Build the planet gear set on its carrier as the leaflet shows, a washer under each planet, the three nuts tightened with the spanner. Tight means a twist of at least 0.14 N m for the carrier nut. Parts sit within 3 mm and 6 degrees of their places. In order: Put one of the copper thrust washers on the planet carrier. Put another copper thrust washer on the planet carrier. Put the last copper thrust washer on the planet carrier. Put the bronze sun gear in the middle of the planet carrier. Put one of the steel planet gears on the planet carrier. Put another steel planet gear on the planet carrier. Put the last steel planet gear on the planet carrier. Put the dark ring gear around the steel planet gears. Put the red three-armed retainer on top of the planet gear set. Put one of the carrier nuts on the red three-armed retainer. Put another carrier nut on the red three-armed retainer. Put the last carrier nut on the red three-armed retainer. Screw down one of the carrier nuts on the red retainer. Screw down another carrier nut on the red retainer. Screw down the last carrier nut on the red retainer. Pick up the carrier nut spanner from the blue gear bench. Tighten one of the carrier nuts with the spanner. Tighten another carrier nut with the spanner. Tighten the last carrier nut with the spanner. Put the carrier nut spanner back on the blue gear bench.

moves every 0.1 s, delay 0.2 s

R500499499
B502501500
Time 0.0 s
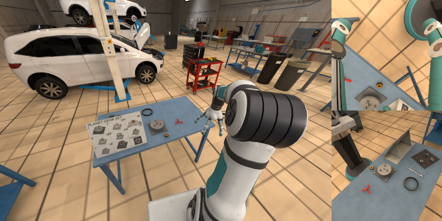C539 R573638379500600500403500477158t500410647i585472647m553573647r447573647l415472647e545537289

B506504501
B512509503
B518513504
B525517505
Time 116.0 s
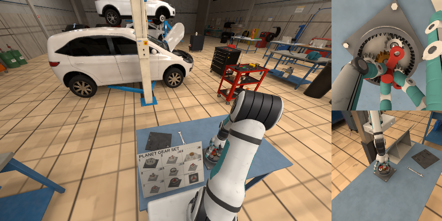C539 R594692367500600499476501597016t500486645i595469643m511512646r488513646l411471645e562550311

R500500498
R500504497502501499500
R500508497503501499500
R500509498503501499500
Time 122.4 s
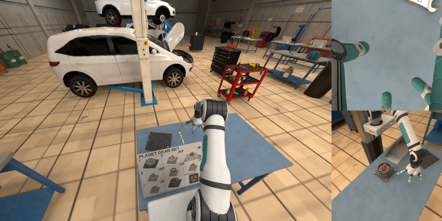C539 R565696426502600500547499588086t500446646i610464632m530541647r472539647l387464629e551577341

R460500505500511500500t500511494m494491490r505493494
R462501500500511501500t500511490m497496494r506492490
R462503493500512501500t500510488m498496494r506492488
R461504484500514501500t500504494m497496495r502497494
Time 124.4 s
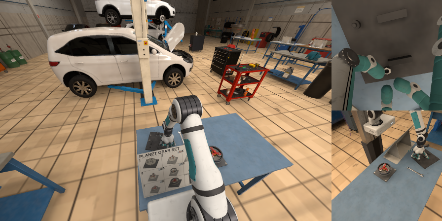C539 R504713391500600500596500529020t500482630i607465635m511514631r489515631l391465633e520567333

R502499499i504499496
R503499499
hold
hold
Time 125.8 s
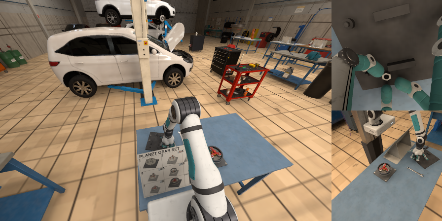C539 R505718391500600500596500527024t500480632i608465633m512516633r488516633l387464629e519570335

hold
Rt500502500m499498500r501498500
Rt500505500m497496500r503496500
Rm497496500r504496500
Rt500505500m497496500r504496500
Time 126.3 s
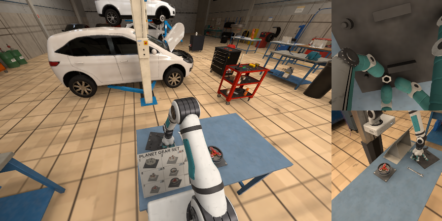C539 R505719390500600500596500527024t500480633i608465633m512516633r488516633l387464629e519571336

Rt500505500m497496499r503495499
Rt500505500m497496499r503495499
Rt500500499m498498500r500499500
Rt500502498m499499498r502498498l501500501
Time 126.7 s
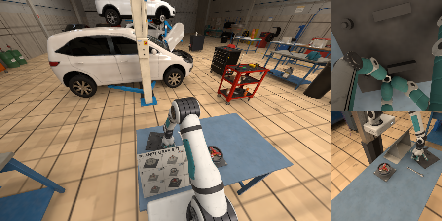C539 R505719390500600500596500527011t500487633i608465633m508511633r492511633l387464629e519571336

Rt500503497i501499499m498498497r502497497l505501504
R501496500i498500502l506502505
R501491500t500504498i496501503l506502505
R501489499i496501503r502498498l506502505
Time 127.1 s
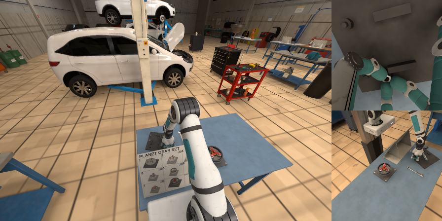C539 R505719390500600500596500527009t500488632i608465634m508510632r492510633l390464631e519571336

R501491499t500503498l506502505
R500494499i496502503l506502504
Rl506502504
Ri496501502l506502504
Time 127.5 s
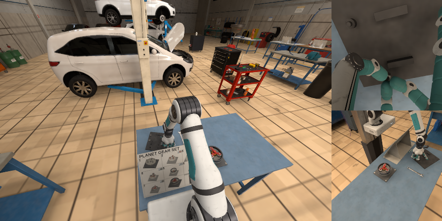C539 R504715391500600500596500527009t500488632i604466637m507510632r493510633l396466636e520569334

Ri497501502m499498499l506502504
R502498500i497501502l505502503
R506489502i496501502
R512478504500499500500
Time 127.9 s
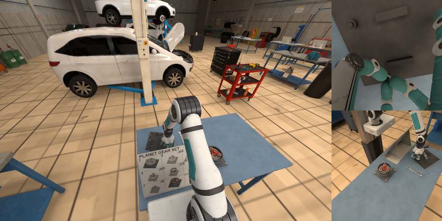C539 R504715391500600500596500527009t500488632i599468640m508510632r493510633l403469641e520568334

R523469509500492500500
R534464514500485500500i498501501
R543462516500483500500
R548465514500483500500
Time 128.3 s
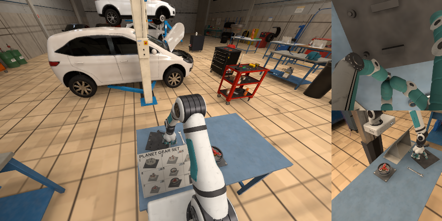C539 R510707393500600500595500532009t500488632i595469642m508510632r493510633l406470643e524564331

R554472509499482500500
R558479504499482500500
R559487499500483499500
R558493495501483499500
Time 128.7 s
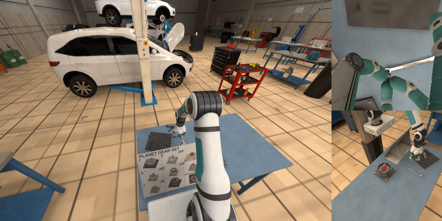C539 R530692399499600500583501556009t500488632i594470643m508510632r493510633l406470643e535558326

R559498490500483499500
R560501486500483499500
R560502481500483500500
R558501476500483500500
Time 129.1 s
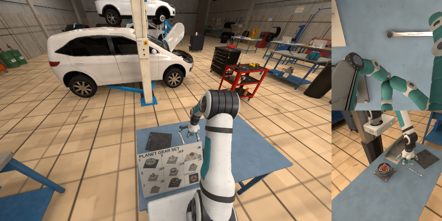C539 R556689397500600500565500576009t500488632i594470643m508510632r493510633l406470643e546556324

R552501469500483499500
R545503463500484499500
R534505466500487499500
R524507474500491499500
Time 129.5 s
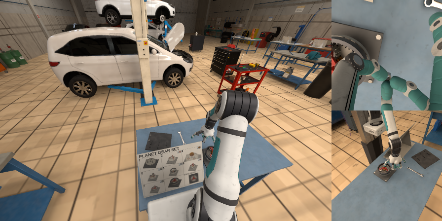C539 R583690385499600500541500591009t500488632i594470643m508510632r493510633l406470643e559554317

R513508486499495499500
R504508495
hold
hold
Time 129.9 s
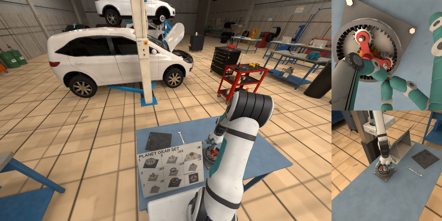C539 R592693376500600500530500596009t500488632i594470643m508510632r493510633l406470643e562554317

hold
R500499499
hold
hold
hold
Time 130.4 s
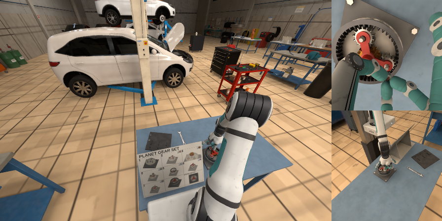C539 R592694377500600499530501595009t500488632i594470643m508510632r493510633l406470643e562554317

R499499498
hold
R499499499
Rm498498499r503498498
hold
R500503499
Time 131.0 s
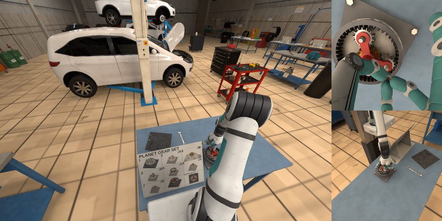C539 R592694376500600499530501595009t500488632i594470643m508510632r493510633l406470643e562554317

R501509499
R501511499
R500510499
R500507499501506500500
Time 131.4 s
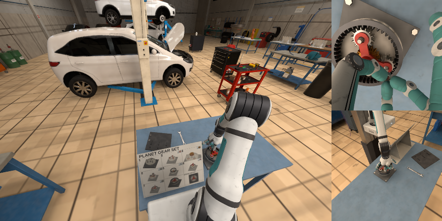C539 R592696377500600499530501595009t500488632i594470643m508510633r493510633l406470643e563555318

R500503498501516500500
R500501499500525500500m498498498
R500501499500529500500i501500500l499500500
R500501499500531500500r502497498
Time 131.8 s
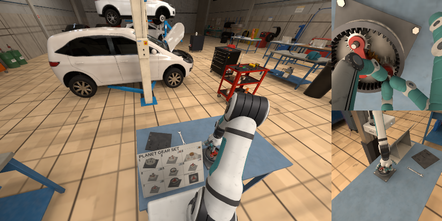C539 R592699376500600500540500591009t500488632i594470643m508510633r493511633l406470643e564557319

R500501499500532500500i499500500l501500500
R500501499500532500500l501500500
R500501499500531500500
R500501499500531500500
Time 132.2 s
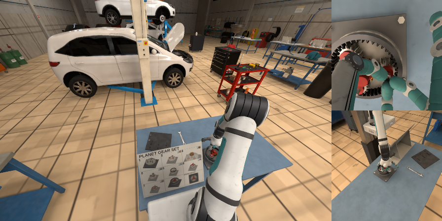C539 R592699377500600500581500559009t500488632i593470643m508510633r493511633l406470643e564557320

R500500499500532500500
R500500499500532500500
R500501499500532500500
R500501499501524500500t500502499m499499499r501498499
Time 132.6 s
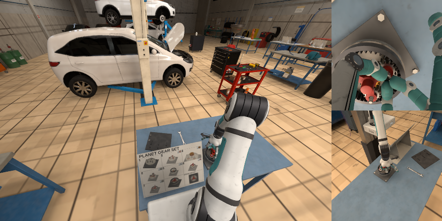C539 R592699376500600499598500521009t500488632i593470643m508510633r493511633l406470643e564557320

R500500499501511500500t500500501m500500501r501500500
R500500499500503500500t500499500m500501500r500501500
Rm501501500r499501500
Rt500498500m501501500
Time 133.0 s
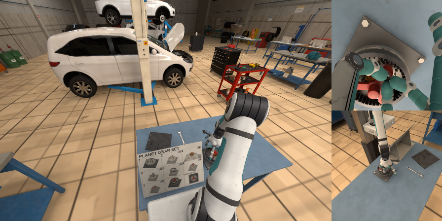C539 R592699376500600500599500487009t500488632i593470643m508510633r493511633l406470643e564557320

Rt500498500m501502500r499502500
Rt500495500i501500499m503504500r497504500l499500499
Rt500495500i510497494m503505500r497504500l490497494
Ri512496493r497503500l488496492
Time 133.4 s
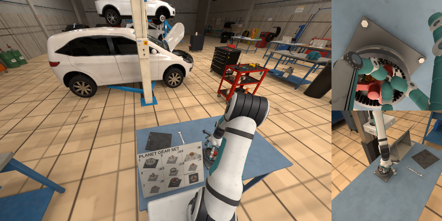C539 R592700376500600500599500487012t500486632i593470643m509511633r492512633l406470643e564557320

Ri514495490l488496492
Ri510496492l491497493
Ri507498494l493497494
Ri505499496l495498496
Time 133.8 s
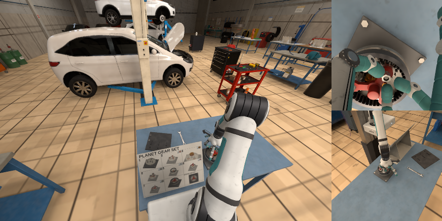C539 R592700376500600500599500487022t500481632i605466636m511516633r489516633l395466636e564557320

Rl497499497
hold
R498496501
R494490505
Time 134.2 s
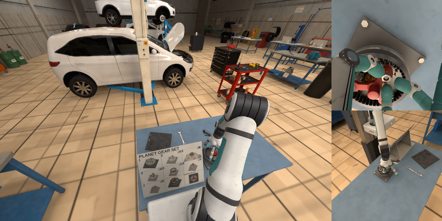C539 R592700376500600500599500487023t500481632i613464629m512516633r489516633l388464630e564557320

R489489510500495500500
R484493514500485500500
R479497518500476500500
R474498523500471500500
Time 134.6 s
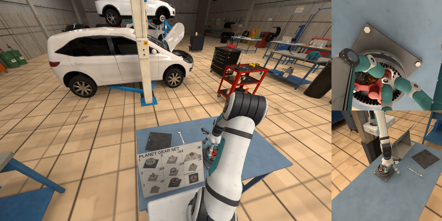C539 R588696381500600500600500498023t500481632i613464629m512516633r489516633l388464629e561556320

R471499526500470500500
R468499527500470500500
R466499527500469501500
R464498526501469501500
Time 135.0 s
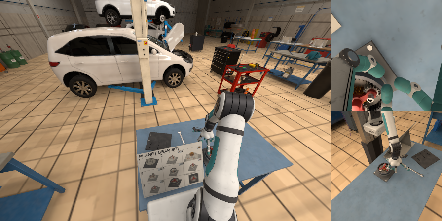C539 R577696391500600499593500536023t500481632i613464629m512516633r489516633l388464629e557558324

R461499525501477500500t500499501
R456500524500489500500
R451500523t500499500
R448500522
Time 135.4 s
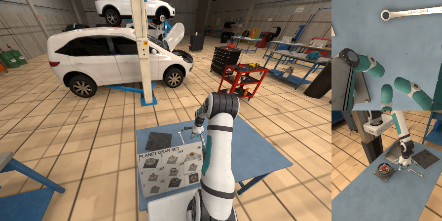C539 R558696404500600499572500569023t500480633i613464629m512516633r489516633l388464629e547563331

R447499520
R446499518
R445499518
R446499518
